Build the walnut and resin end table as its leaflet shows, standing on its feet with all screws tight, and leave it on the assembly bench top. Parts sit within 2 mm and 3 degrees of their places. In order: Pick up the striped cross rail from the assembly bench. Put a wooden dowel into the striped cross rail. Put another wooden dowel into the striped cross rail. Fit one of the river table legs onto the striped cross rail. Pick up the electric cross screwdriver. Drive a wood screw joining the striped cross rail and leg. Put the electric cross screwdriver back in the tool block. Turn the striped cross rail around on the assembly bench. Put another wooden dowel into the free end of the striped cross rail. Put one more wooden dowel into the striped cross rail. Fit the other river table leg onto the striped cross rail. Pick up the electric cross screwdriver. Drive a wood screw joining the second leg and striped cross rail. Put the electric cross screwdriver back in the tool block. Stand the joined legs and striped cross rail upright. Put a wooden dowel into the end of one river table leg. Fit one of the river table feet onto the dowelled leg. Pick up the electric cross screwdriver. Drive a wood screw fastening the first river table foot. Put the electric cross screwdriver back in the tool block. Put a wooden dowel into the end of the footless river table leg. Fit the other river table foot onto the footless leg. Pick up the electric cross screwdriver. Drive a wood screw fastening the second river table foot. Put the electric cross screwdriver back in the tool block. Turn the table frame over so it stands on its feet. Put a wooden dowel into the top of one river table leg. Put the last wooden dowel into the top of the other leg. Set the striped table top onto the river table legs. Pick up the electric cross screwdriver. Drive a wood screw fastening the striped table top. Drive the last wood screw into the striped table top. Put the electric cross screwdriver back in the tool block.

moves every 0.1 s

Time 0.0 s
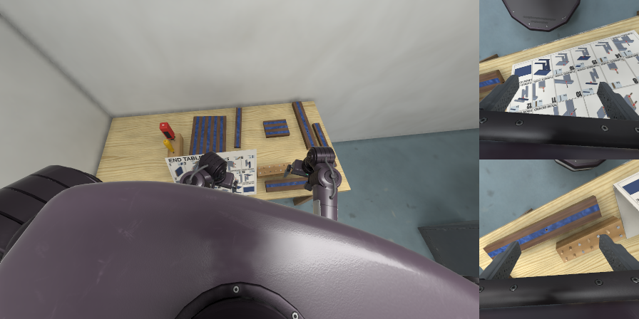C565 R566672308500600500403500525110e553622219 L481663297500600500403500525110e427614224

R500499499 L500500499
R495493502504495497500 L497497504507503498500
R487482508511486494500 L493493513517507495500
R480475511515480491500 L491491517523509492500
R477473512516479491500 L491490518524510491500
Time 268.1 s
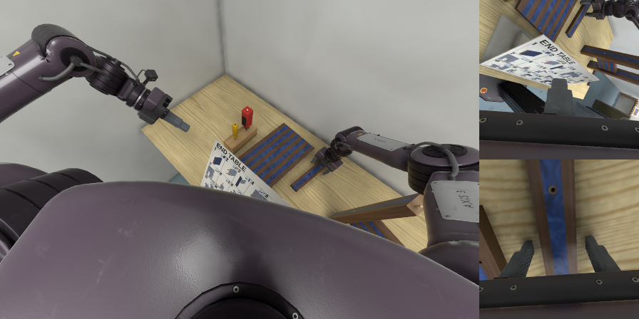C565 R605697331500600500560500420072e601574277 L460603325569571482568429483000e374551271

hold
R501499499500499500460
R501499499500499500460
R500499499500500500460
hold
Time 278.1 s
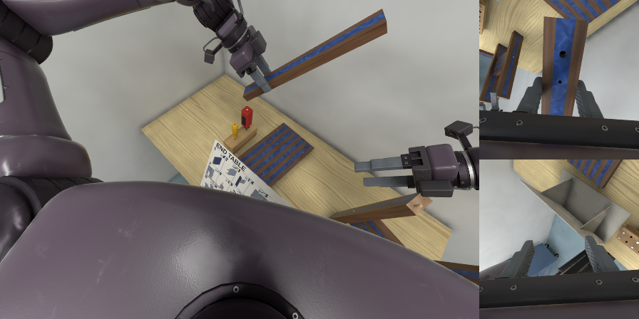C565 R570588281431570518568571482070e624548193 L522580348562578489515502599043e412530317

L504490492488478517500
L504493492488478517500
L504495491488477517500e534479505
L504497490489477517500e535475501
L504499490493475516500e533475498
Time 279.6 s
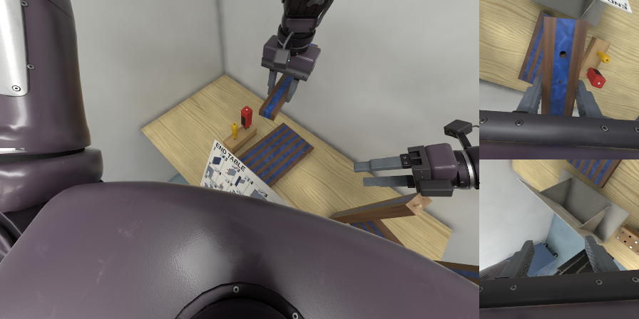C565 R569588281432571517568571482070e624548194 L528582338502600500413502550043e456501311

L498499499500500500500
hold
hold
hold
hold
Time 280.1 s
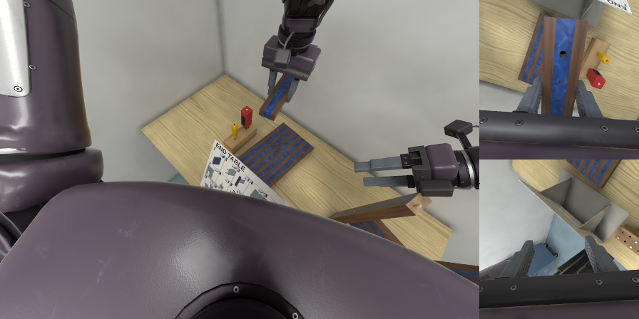C565 R570588281431571517568571482070e623548193 L528582338501600500413501550043e456501311

R497499499 L497499500
R496499499 L497499500
hold
L498499499
R499499499
hold
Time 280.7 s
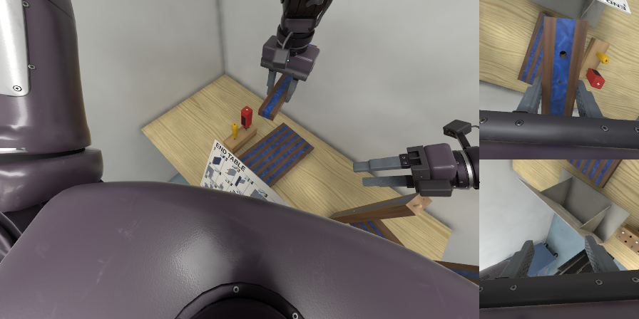C565 R569588281431571517568571482070e624548193 L527582338501600500413501550043e456501311

B499499496
B497495486
B495489473
B492484459
B488480446
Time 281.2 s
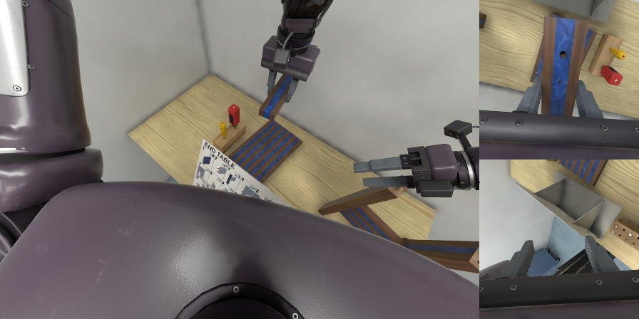C565 R569588281432571517569570482070e624548196 L528582337502600499413502550043e454501310

B486477438
B485474432
B485473429
B484474429
B485476433
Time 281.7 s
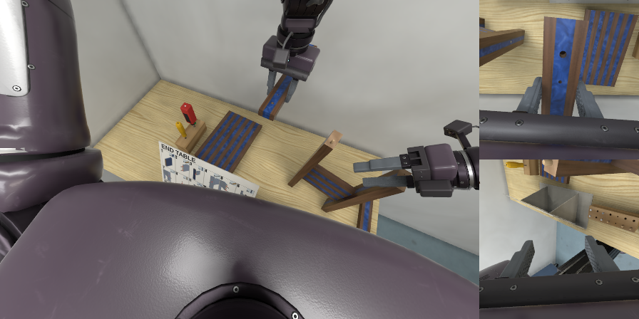C565 R569588281431571517568571482070e622548198 L527582338501600500413501550043e452501311

B487478440
B489481450
B492486461
B495491474
B498496489
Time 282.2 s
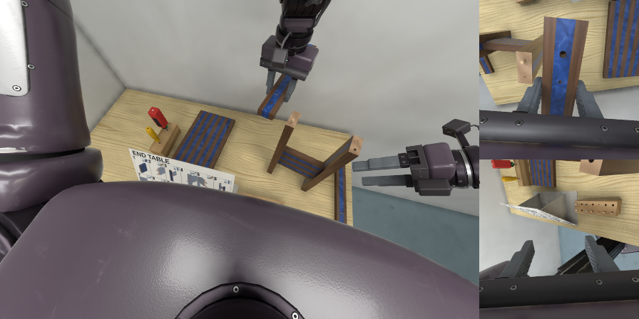C565 R568588282431571517568571482070e623548196 L527582338501600500413501550043e454501312

hold
hold
hold
hold
hold
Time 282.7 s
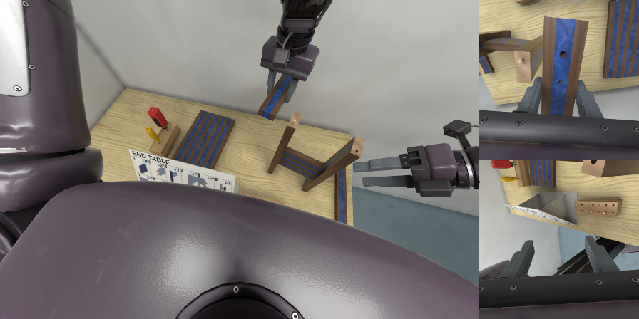C565 R569588281432571517569571482070e624548193 L527582338501600499413501550043e456501310

R500499498
hold
hold
R509506504495508506524 L498498499
R522514507489517514500 L499499497
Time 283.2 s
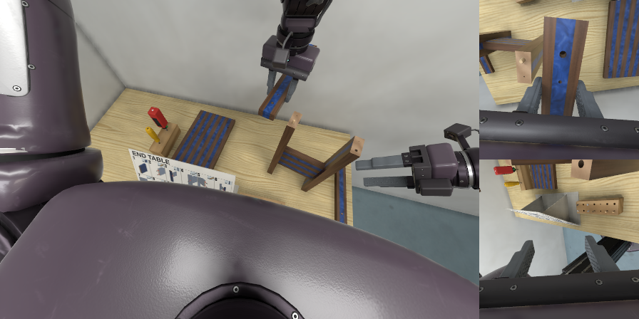C565 R573590283428567519562574472070e624548193 L527582338502600499413502550043e457501310

R529522509485522519500 L500505497
R531527510483524521500 L500512498
R529531510481523523500 L499511500
R525534509480521524500 L498507501
R522537509479520524500
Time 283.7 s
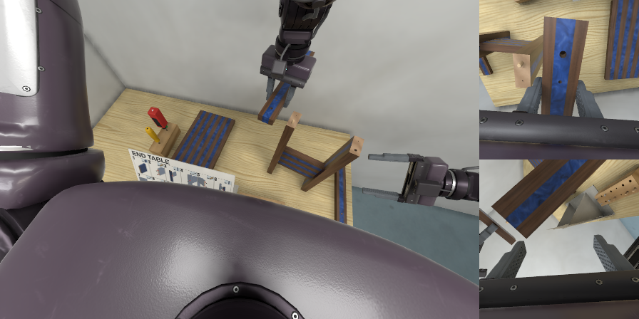C565 R587605288416544532514573433094e623548193 L527587338501600500413501550043e456503313

R521539509479518524500 L498500498
R517532506483513521500
R512525503486509517500 L499499499
R509521503487507515500
R507518503489506514500
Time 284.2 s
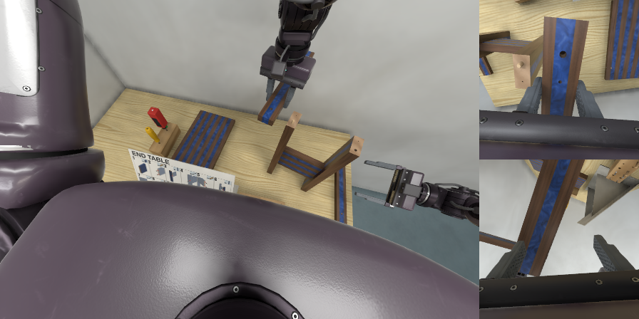C565 R597623292411522541470542414094e627550204 L527587337501600500413501550043e456503313

R505512502493504510500
R504509501495503507500
R503508501495503506500
R503507501495503506500
R502506500495503506500
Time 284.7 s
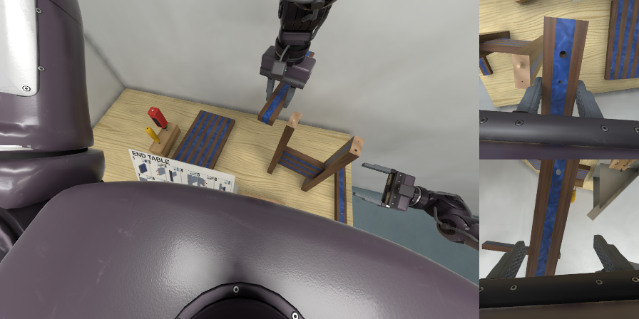C565 R600629293411514544461527412094e629553214 L527587337501600500413501550043e456503313

R500506500495503507500
R501506501496503507500
R501507501496503507500
R498512504493503509500
R494518508490505513500
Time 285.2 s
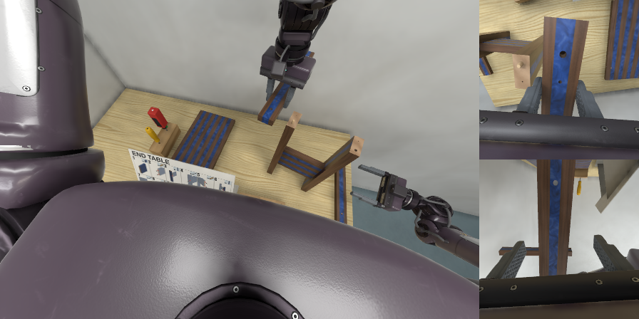C565 R601635295412506547453510412094e627567219 L527587337501600500413501550043e456503313

R489517511491505512500
R482509512495503506500e495515510
R481501511
hold
hold
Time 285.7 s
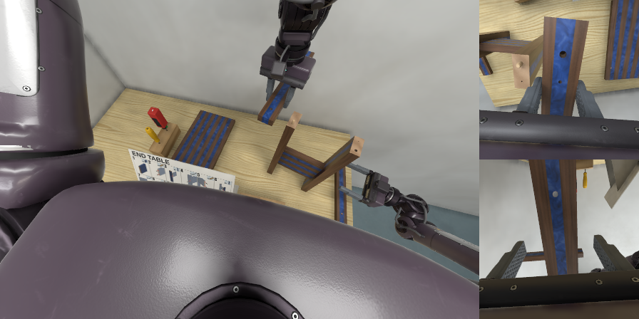C565 R595639300414501550450500414094e625574221 L527587337501600500413501550043e456503312

R499499498
hold
hold
hold
R498498500
R498498500
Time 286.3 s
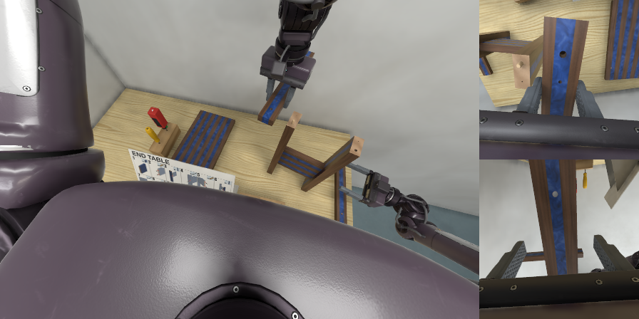C565 R595639300414502550450500414094e625574222 L527587337501600500413501550043e456503312

hold
hold
R491500505500498501500
R482501510500497501500
R476501513500498501500
R474500514
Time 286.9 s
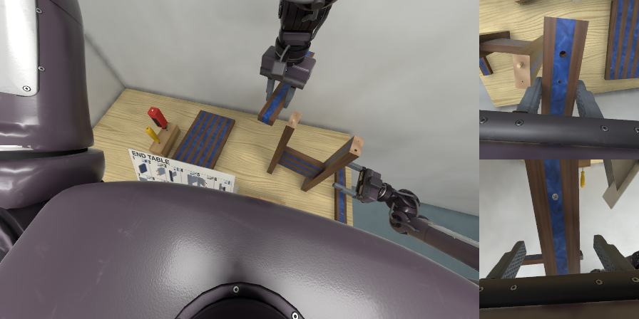C565 R589640304412500548452499412094e625574225 L527587337501600500413501550043e456503313

R475499512
R478499510
R482499507
R486499505
R492499503
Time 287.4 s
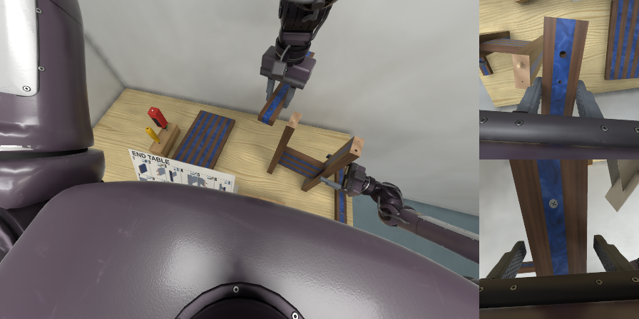C565 R579640309412500548452499412094e625573229 L527587337501600500413501550043e456503312

hold
hold
R499499499500500500460
R499499499500500500460
R498499499500500500460
hold
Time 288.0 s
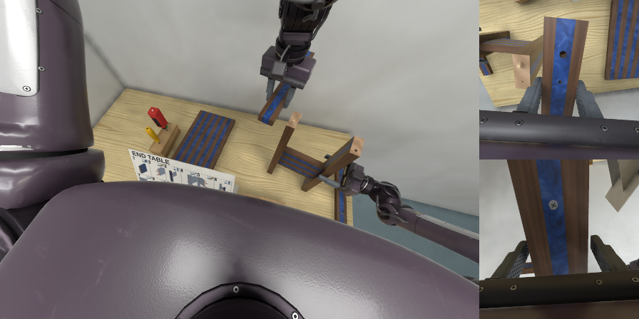C565 R578640310412500548452499412079e625573229 L527587337501600500413501550043e456503312

R499498499500500499460
R499498499500500499460
R499498499501499500490
R498498498500499500490
R498498499500500500490
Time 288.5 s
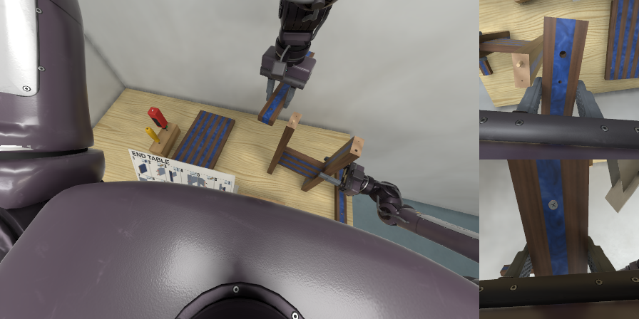C565 R578640309412501548452500412064e625572229 L527587337501600500413501550043e456503312

hold
hold
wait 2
L505499495
L512500491
L517501489
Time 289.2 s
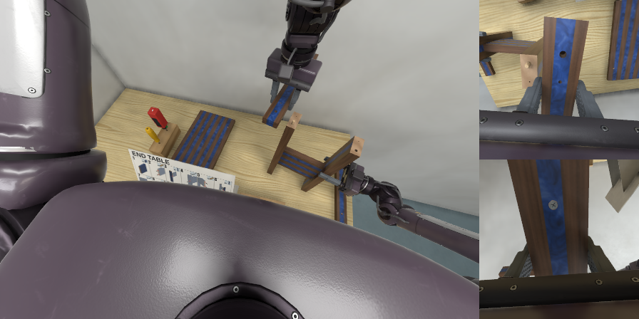C565 R578640310412500548452500412064e625572229 L531588335501600500413501550043e458504312

L519502488501500500500
L518502488
L516501489501499500500
L511500491
L508500493e513500495
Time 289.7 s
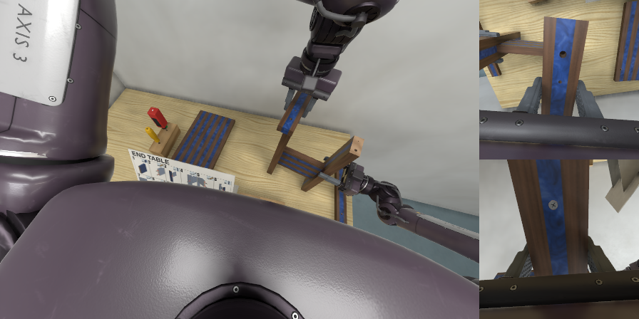C565 R578640310412500548452500412064e625572229 L540589330500600500413500549043e467505311

L503503496
L500505498
L498505499
L498504499500500500500
L498503499
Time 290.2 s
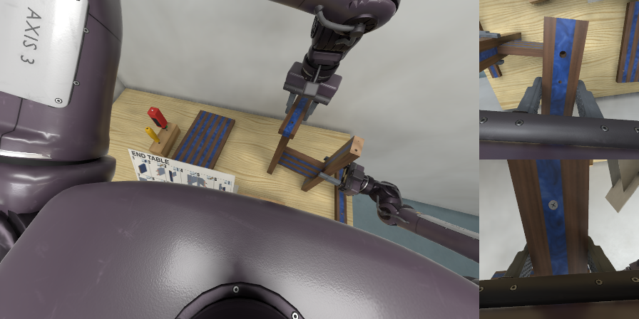C565 R578640310412500548452500412064e625572229 L541592329500600500413500549043e469506311

L498503499
L498503499
L498504499
L498504499
L498504499
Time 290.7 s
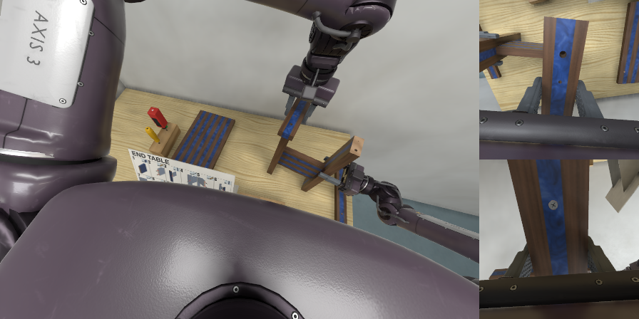C565 R578640310412500548452500412064e625572230 L541594329500600499413500549043e469507312

L498505499
R499498499500499500500
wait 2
L498502499
L498500499
L499499500
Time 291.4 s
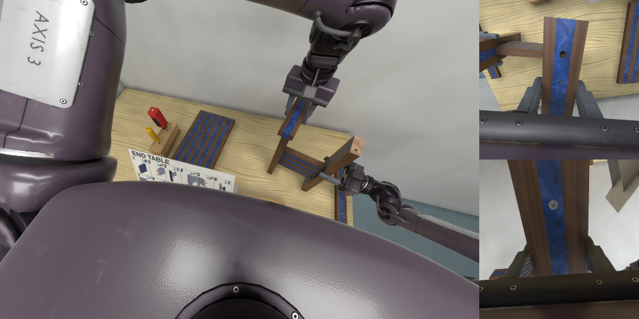C565 R578640310412500548452500412064e625572230 L541594329500600499413500549043e469507312

hold
L498499500
R498498498 L497499500
hold
L496500499
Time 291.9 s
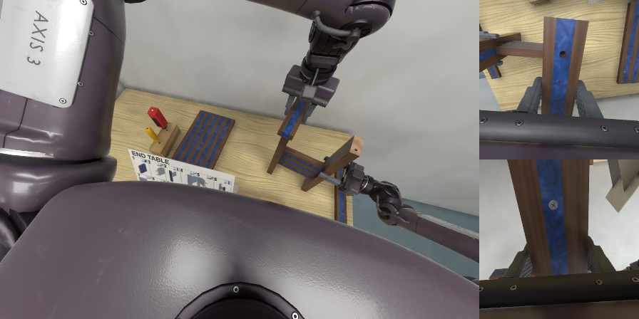C565 R578640310412500548452500412064e625572229 L541594330500600499413500549043e469507312

L496499498
L497499498
L498499498
L499500497
hold
